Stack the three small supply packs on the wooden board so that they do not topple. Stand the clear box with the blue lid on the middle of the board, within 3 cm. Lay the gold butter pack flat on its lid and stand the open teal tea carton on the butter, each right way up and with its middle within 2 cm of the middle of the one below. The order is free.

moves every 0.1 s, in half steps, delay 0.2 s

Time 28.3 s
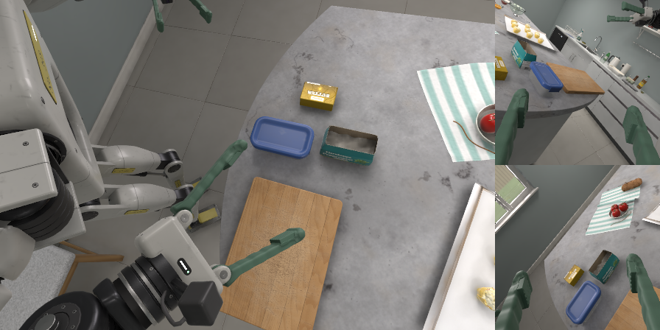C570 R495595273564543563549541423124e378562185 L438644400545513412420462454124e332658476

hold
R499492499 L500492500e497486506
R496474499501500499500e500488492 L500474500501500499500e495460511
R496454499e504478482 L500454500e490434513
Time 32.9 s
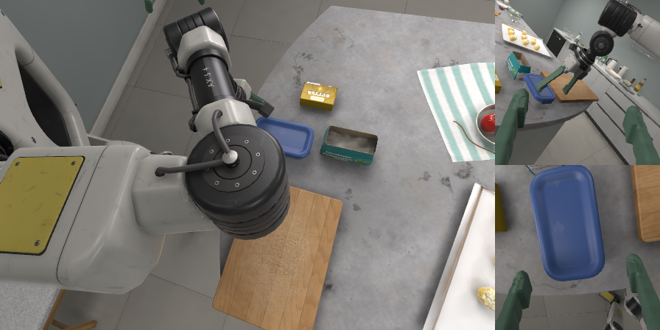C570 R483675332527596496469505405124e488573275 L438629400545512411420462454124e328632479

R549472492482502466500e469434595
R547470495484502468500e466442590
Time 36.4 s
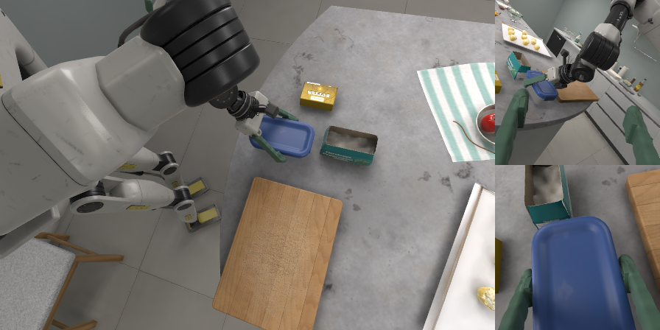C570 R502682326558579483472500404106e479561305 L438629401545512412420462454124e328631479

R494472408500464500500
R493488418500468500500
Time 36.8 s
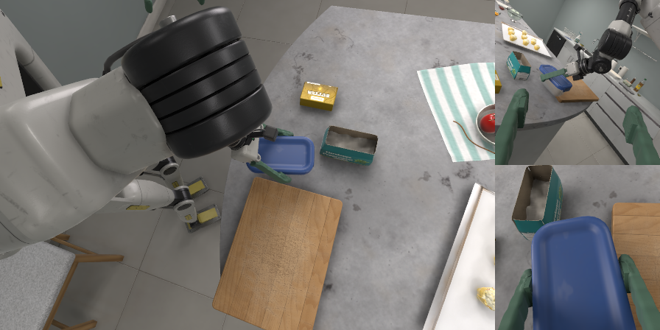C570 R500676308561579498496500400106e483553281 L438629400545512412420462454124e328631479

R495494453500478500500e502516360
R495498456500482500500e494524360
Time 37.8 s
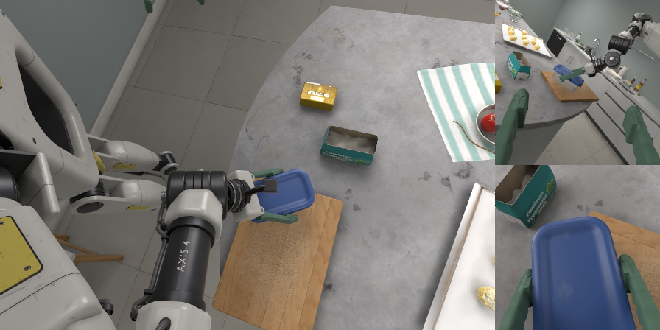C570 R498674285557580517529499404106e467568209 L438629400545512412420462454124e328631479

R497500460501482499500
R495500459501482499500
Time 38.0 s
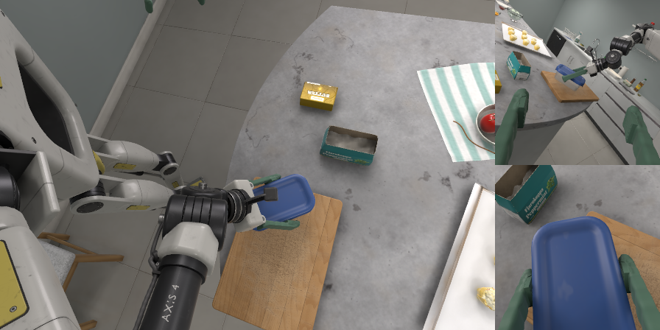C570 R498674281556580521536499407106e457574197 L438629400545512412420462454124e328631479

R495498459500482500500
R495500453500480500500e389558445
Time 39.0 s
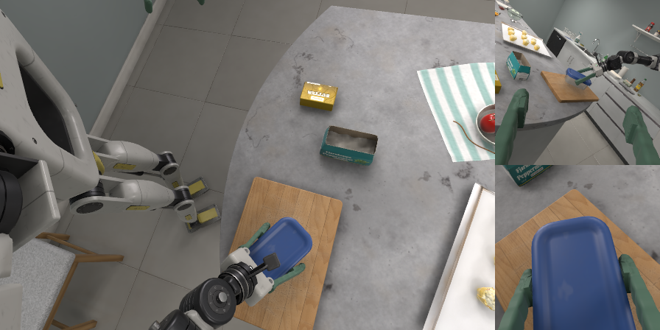C570 R495680256547579539564500424106e412591174 L438629400545512412420462454124e328632479

hold
hold
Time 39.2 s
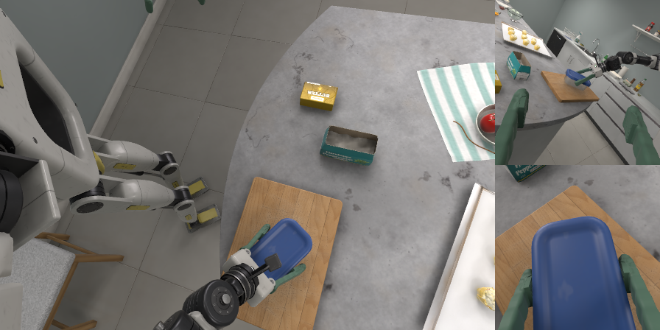C570 R495681256546580539565500424106e412590174 L438629400545513412420462454124e328632479

hold
hold
R500502500e506490500
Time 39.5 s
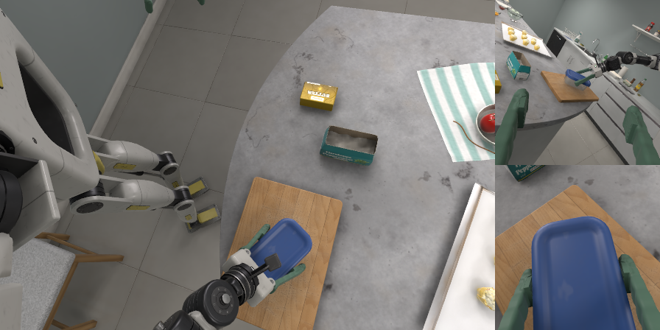C570 R495681256546580539565500424106e412590174 L438629400545512412420462454124e328632479

R500506500e508486500
R501510499e514486503
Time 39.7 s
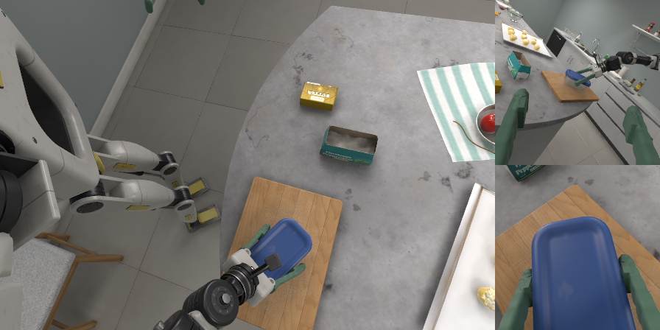C570 R495681256546580539565500424106e413590174 L438629400545512412420462454124e328632479

R503512500e514490503
R501510501e510490501
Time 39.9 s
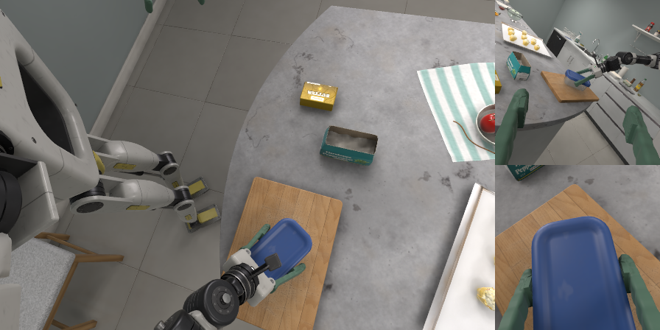C570 R495682256546580539565500424106e414589174 L438629400545512412420462454124e328631479

R499510501e511492503
R500500500500500500500
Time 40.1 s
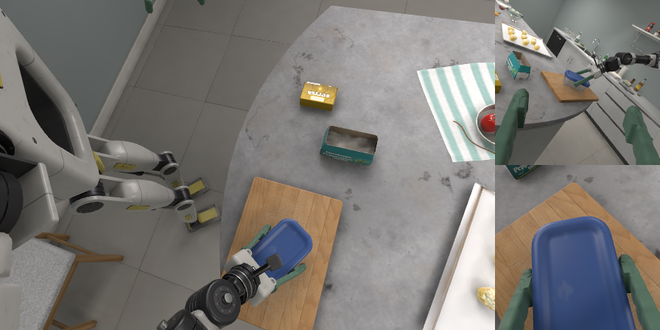C570 R496684256546580539565500424106e415587175 L438629400545512412420462454124e328632479

hold
R500500500
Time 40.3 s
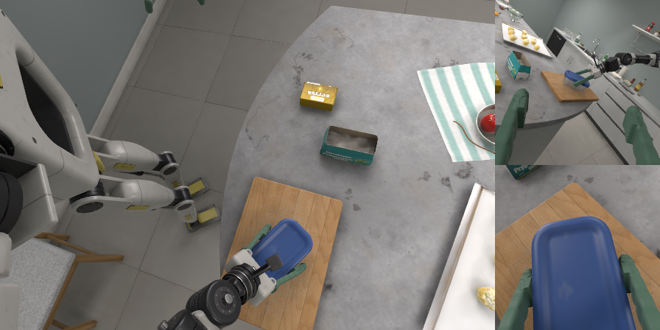C570 R496684256546580540565500424106e416586175 L438629400545512412420462454124e328631479

hold
hold
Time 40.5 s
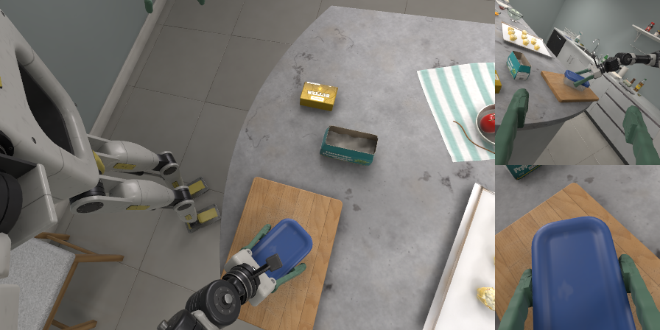C570 R496684256546579540566500424106e416587175 L438629400545512412420462454124e328631479

hold
R500500500500500500518
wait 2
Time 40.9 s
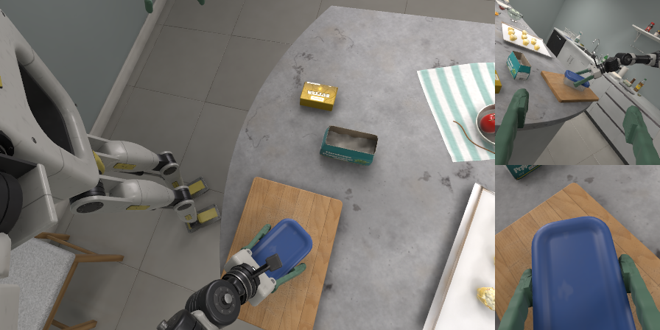C570 R496684256546579540565500424106e416587175 L438629400545512412420462454124e328631479

hold
hold
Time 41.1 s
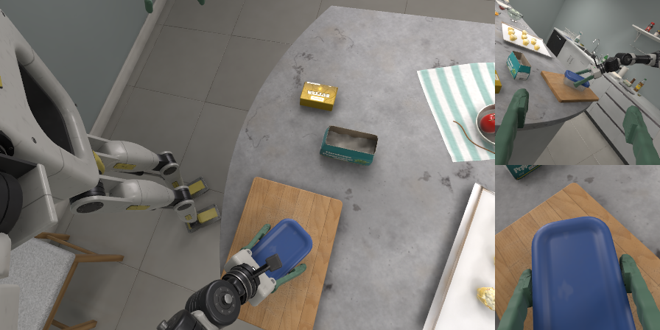C570 R496684256546579540565500424120e416587175 L438629400545512412420462454124e328631479

hold
R500478500
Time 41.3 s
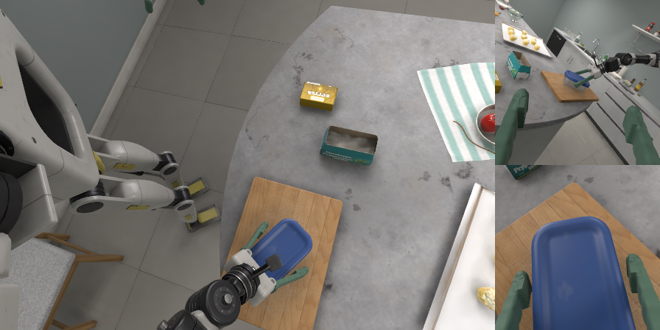C570 R496684256546579540565500424124e416587175 L438629400545512412420462454124e328631479

R500452503e483502497
R502432516499502501500e493502499
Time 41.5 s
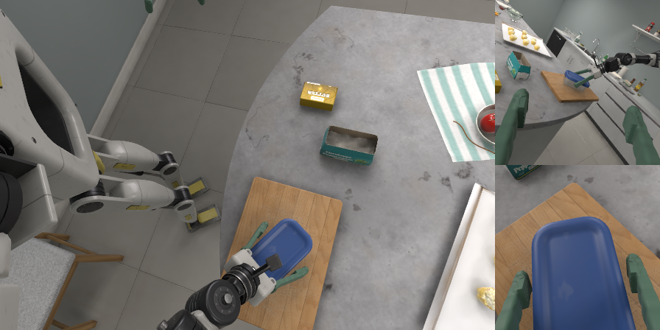C570 R496682257546579540565500424124e415586174 L438629400545512412420462454124e328632479

R508424535499506501500e518496504
R519442566500514500500e568490519
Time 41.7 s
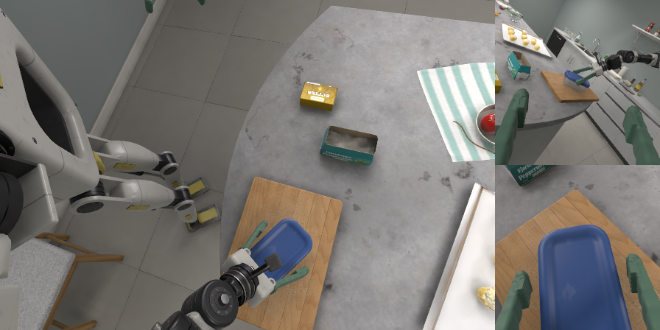C570 R496677257546580540565500424124e413586174 L438629400545512412420462454124e328632479

R525472592500520500500
R528490597499522499500
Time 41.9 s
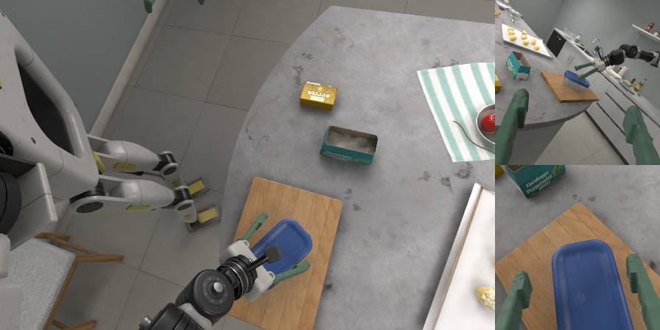C570 R497668264548580537562500421124e419586176 L438629400545513412420462454124e328632479

R524500590499522499500
R521504582500522500500
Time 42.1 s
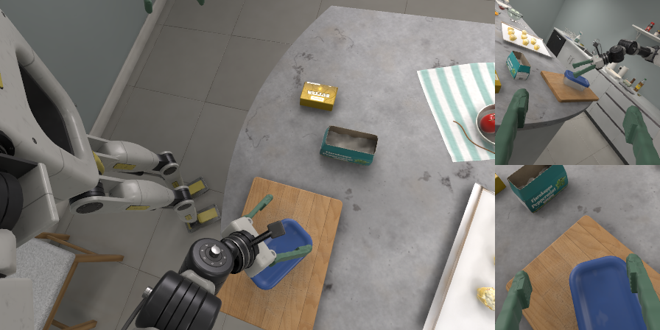C570 R500667272550579534557500418124e426585178 L438629400545513412420462454124e329632479

R518506576500522500500
R517508572500520500500
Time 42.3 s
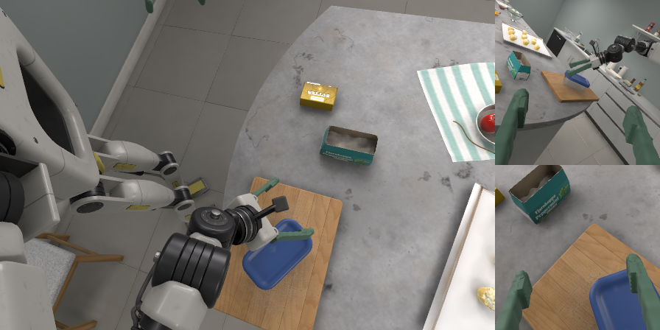C570 R502667281553579530550499413124e441583185 L439629400545513412420462454124e329632479

R518508570500520500500
R519508569500522500500
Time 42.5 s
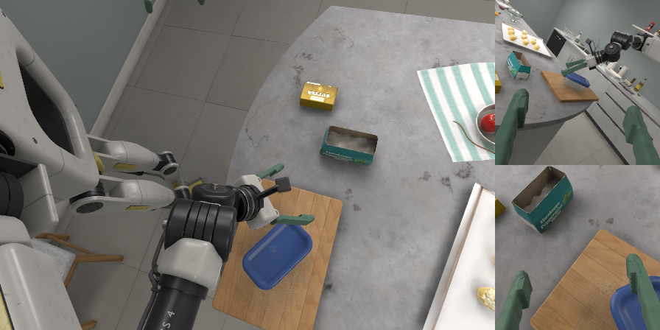C570 R504668291556579525541500409124e461580200 L438629400545513412420462454124e329632479

R519508569499522499500
R518506570499522499476
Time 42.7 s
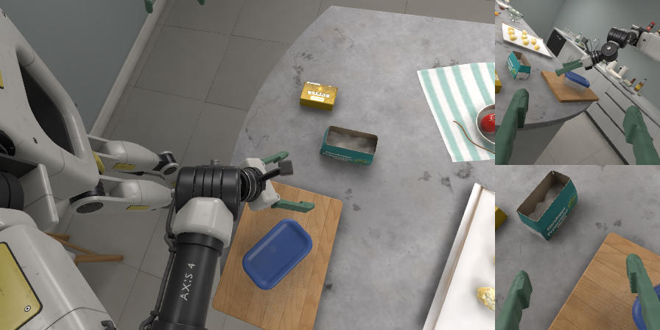C570 R507669298557579521534500406124e471579213 L438629400545513412420462454124e328632479

R518506573499524499500
R521508576499524499500
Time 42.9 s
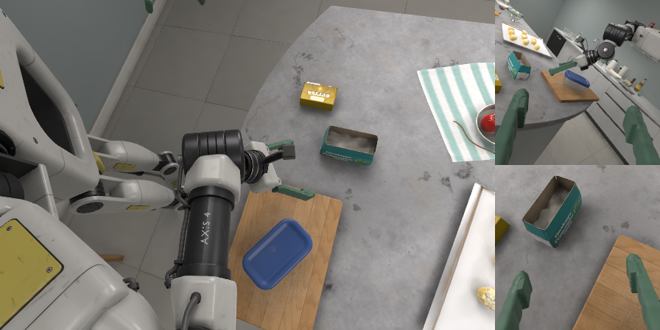C570 R509670306559579516527500404124e480578228 L438629400545513412420462454124e329632479

R521510582500526500500
R523510589501530499500
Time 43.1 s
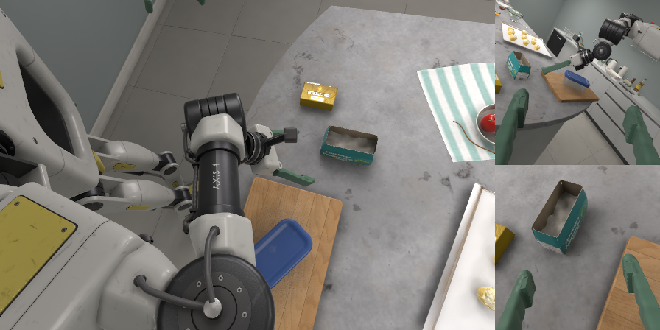C570 R511670314561579511518499402102e485577244 L438629400545513412420462454124e329632479

R524510596500530497500e507496665
R524510601499530499500e493490666
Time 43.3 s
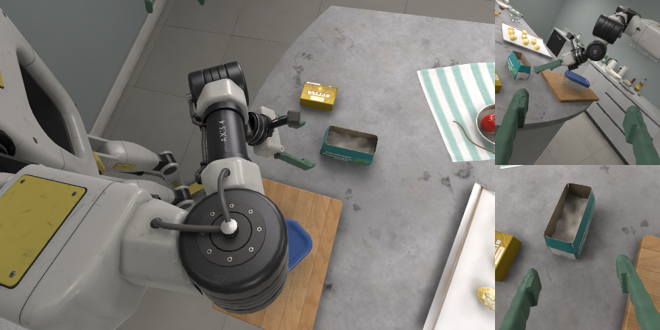C570 R513671321561579507511500401100e487577252 L438629400545513412420462454124e329632479

R524510604500530500500e478484660
R523516603500528500500e466482656
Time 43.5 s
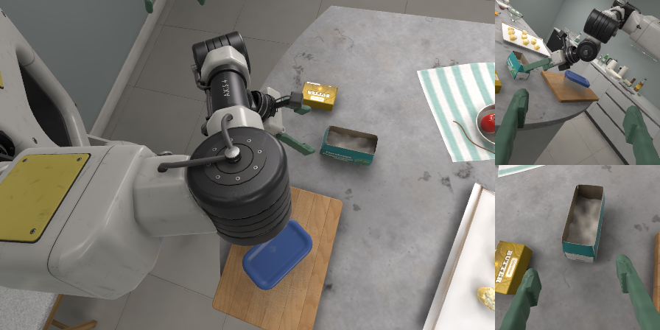C570 R516672334562578498497500400100e487576278 L438629400545512412420462454124e329631479

R524514601501526499500e451480651 L500498500
R523518594501524499500e441488641
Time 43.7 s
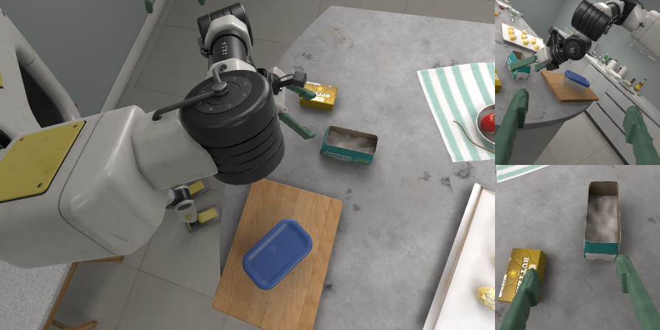C570 R518674342561579492488499401100e486575287 L438629400545513412420462454124e329632479

R520522586501520499500e438502624
R517522569501514499500e449522590
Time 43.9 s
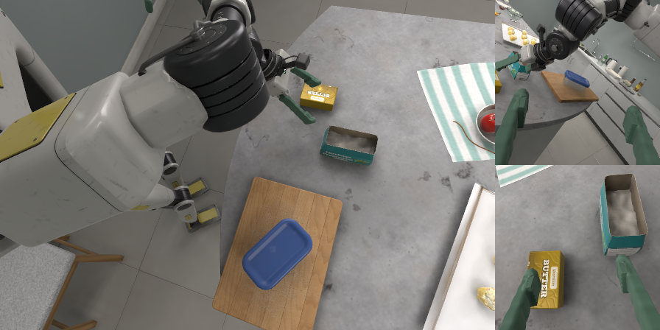C570 R521676355561578485476499403100e478573311 L438629400545512412420462454124e329632479

R513520546501508499500
R507512521500504500500
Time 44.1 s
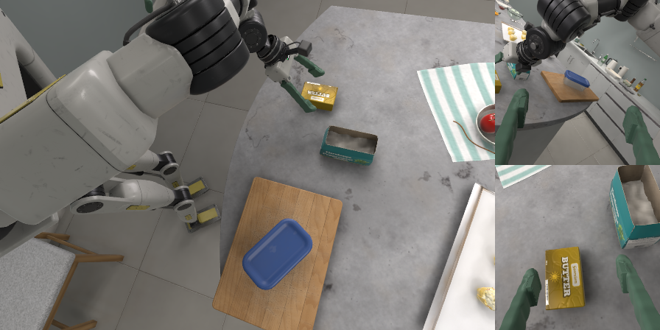C570 R523678362560578482471500404100e474573317 L438629400545512412420462454124e329632479

hold
hold
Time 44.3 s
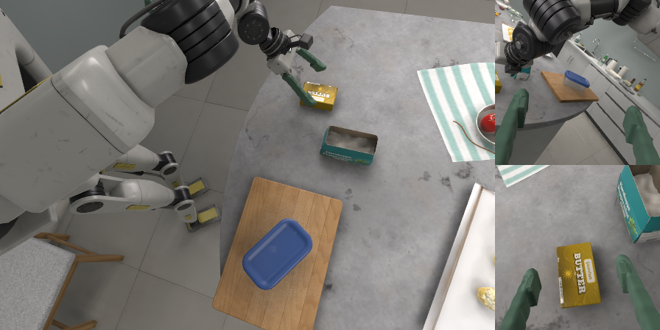C570 R524680366559578480468500405100e469577325 L438629401545512412420462454124e328631479

hold
R506516497
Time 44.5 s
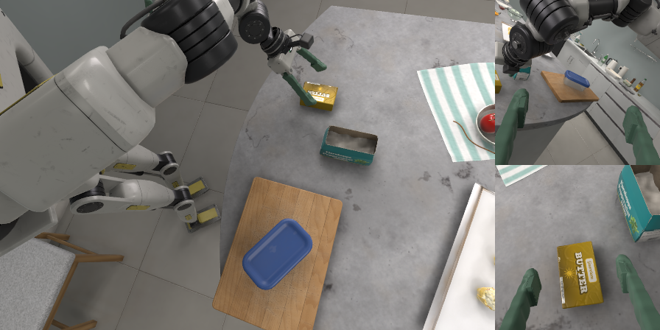C570 R524680366559578480468500405100e469577325 L438629400545513412420462454124e328631479

R513532496
R515542493
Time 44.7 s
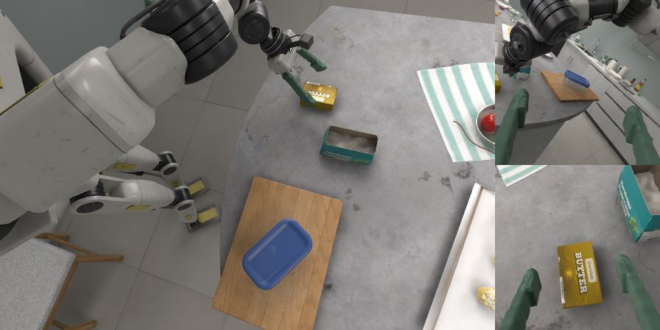C570 R524681366560578480468500405100e469578325 L438629400545512412420462454124e328631479

R517542497
R514538497
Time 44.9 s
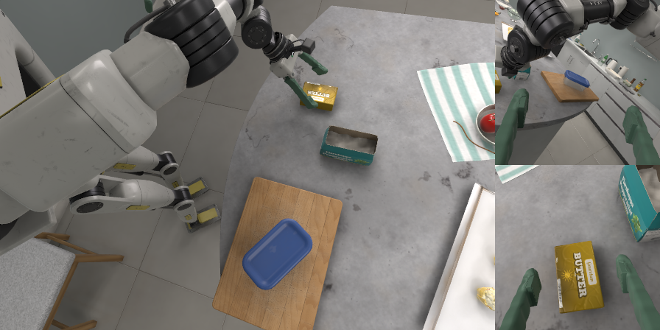C570 R526684365559578480468499405100e469580325 L438629400545513412420462454124e328632479

R511532497
R508522497
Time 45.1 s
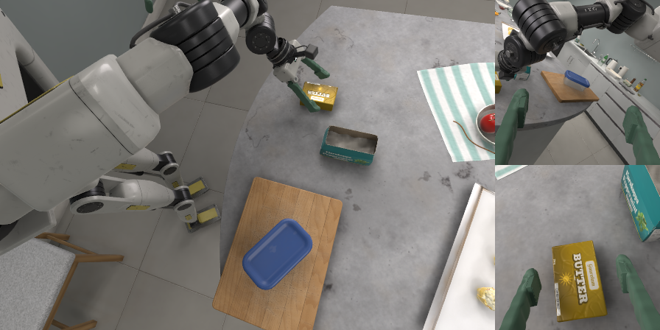C570 R528690365559578480468499405100e469585325 L438629400545513412420462454124e328632479

R506518497
hold
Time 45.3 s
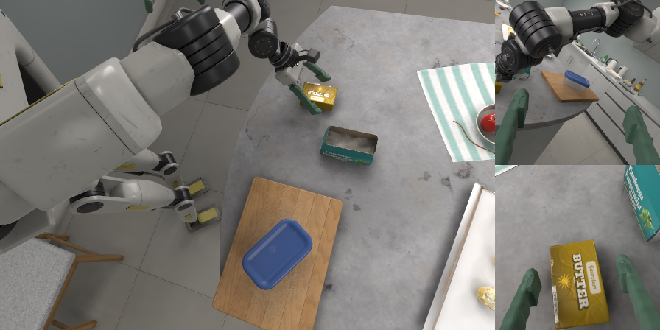C570 R529693365559578480468499405100e469587325 L438629400545513412420462454124e328632479

hold
hold
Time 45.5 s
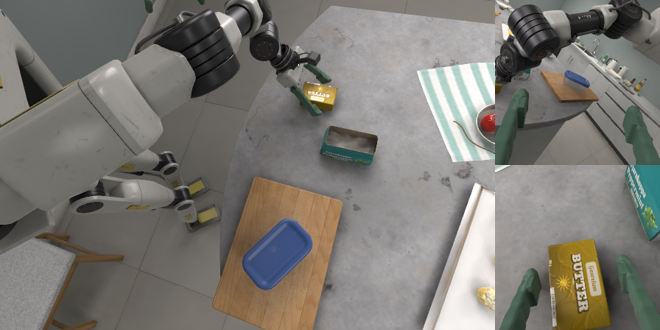C570 R529694364559578480469499405100e469588325 L438629400545513412420462454124e328632479

R500500500500500500460
R500500500500500500460
R500500500500500500460
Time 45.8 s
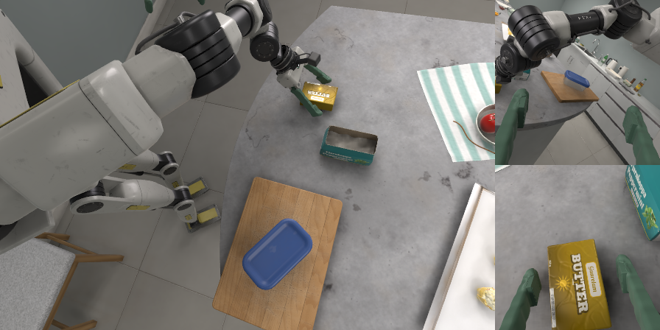C570 R529694364560578480469500405100e469588325 L438629400545512412420462454124e328631479

hold
hold
hold
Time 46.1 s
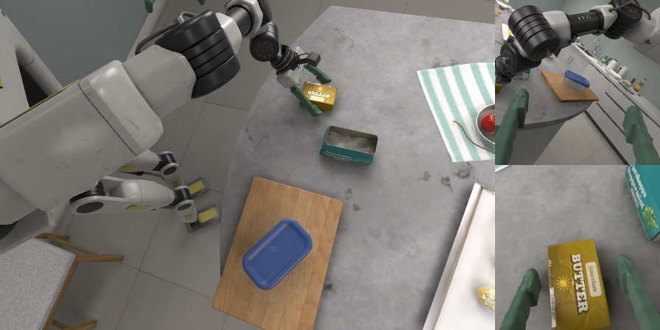C570 R529694364560578480469500405100e469588325 L438629400545512412420462454124e328632479

R500500500500500500460
R500500500500500500468
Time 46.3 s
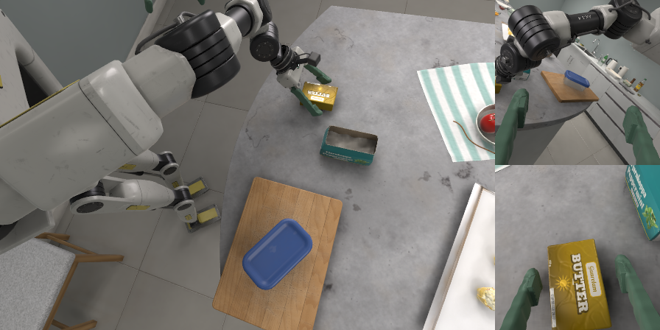C570 R529694364560578480469500405086e469588325 L438629400545512412420462454124e328632479

hold
hold
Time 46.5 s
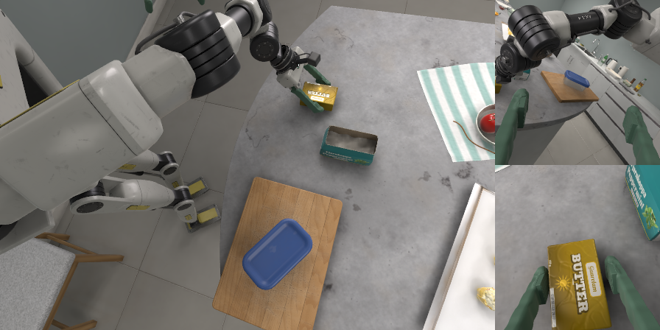C570 R529694364560578480469500405062e469588325 L438629400545512412420462454124e328632479

hold
hold
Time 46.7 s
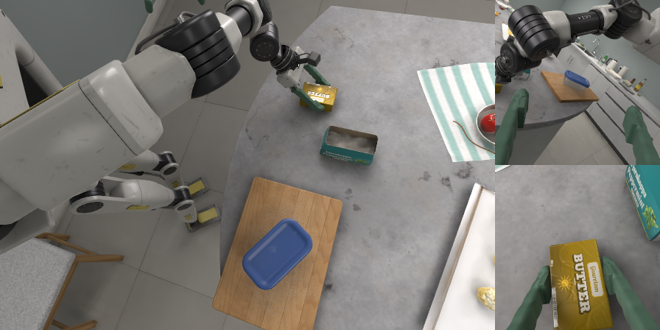C570 R529694364560578480469500405061e469588325 L438629400545512412420462454124e328632479

R500482500
R500460500500498500500
R501432499501496499500
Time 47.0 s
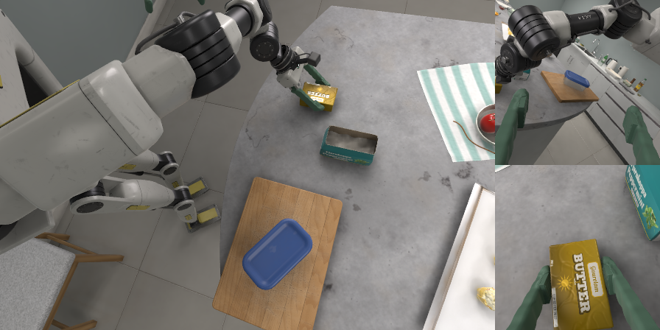C570 R529694364559578480469500405061e469588325 L438629400545512412420462454124e328632479

R499416496500492500500
R496404485499486501500
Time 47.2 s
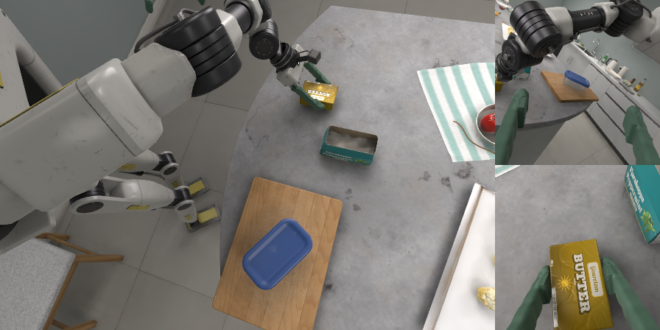C570 R529688365560578481470500405061e471582323 L438629400545512412420462454124e328632479

R491402472499482501500
R484412451500480500500
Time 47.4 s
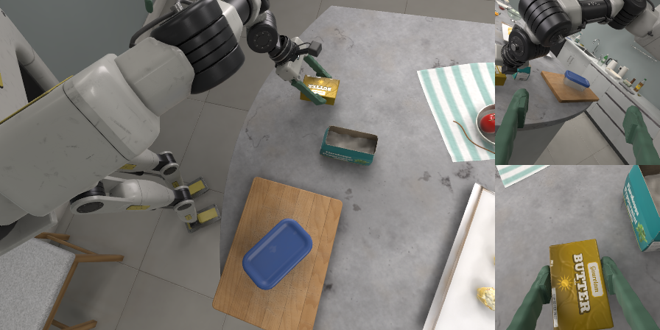C570 R529679364561578483473500404061e474573318 L438629400545512412420462454124e328631479

R481426434499480501500
R476446418499478501500
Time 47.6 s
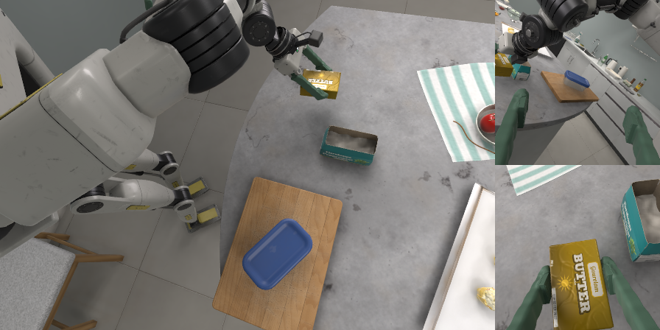C570 R528668360562577488481500402061e477564309 L438629401545512412420462454124e328631479

R470464407499478501500
R469482400499476501500e521462378
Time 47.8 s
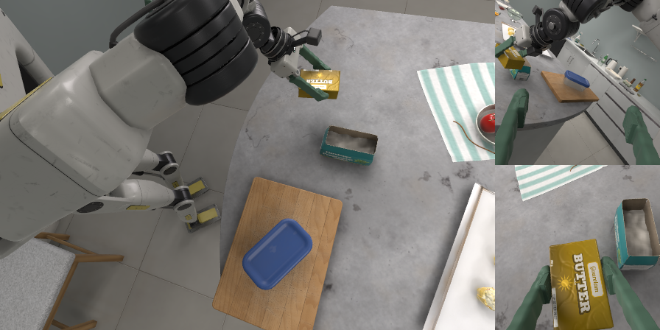C570 R525661353563577493488500401061e480557298 L438629400545512412420462454124e328631479

R469492397499476501500e515472372
R469498397499476501500e509484364
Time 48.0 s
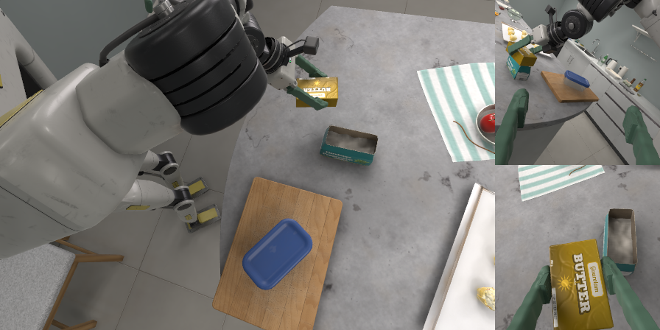C570 R522658343563577498497500400061e483553285 L438629400545512412420462454124e328632479

R469500397499474501500e501496356
R470500404499476501500e493504352
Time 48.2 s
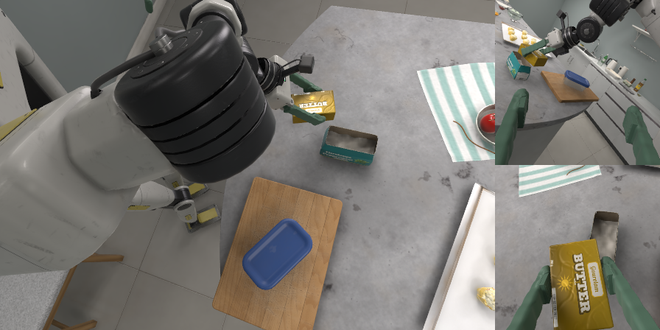C570 R519658332563578504506500400061e484551271 L438629400545512412420462454124e328631479

R470502410501478501500e479504355
R473498418501480501500e467508359
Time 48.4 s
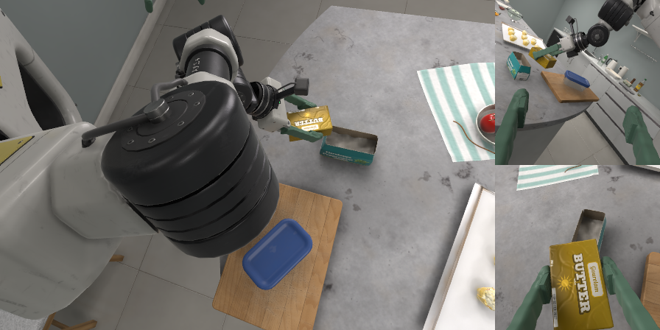C570 R516657324563577508514499401061e483551263 L438629400545512412420462454124e328631479

R476500427500480500500e460524358
R478500431499482501500
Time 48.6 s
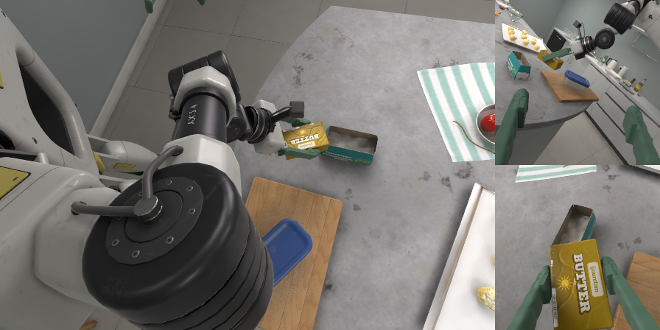C570 R513658314562578514522500402061e482552247 L438629400545512412420462454124e328632479

R478500434500484500500
R479498438500484500500
